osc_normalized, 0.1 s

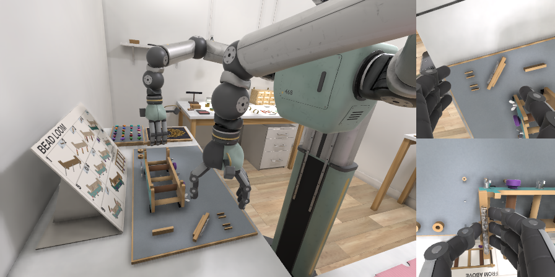R 560 -273 139, -2 12 -99, -1 99 12, 6, tips 0 -13 144, 23 11 146, 0 10 146, -23 10 146. L 499 126 150, 0 0 -100, 89 -45 0, 97, tips 0 58 145, 23 -57 147, 0 -57 147, -23 -57 146. Camera 720 466 456, -43 -82 -37, -90 43 9

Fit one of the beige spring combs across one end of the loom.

[0.000, 0.015, -0.017, 0.014, -0.001, -0.013, 1.00, 0.000, 0.000, 0.000, 0.000, 0.000, 0.000, 0.000, 0.000, 0.000, 0.000, 0.000, 0.000, 0.000, 0.002, 0.000, 0.000, 0.000, 0.000, -0.53, 0.000, 0.000, 0.000, 0.000, 0.000, 0.000, 0.000, 0.000, 0.000, 0.000, 0.000, 0.000]
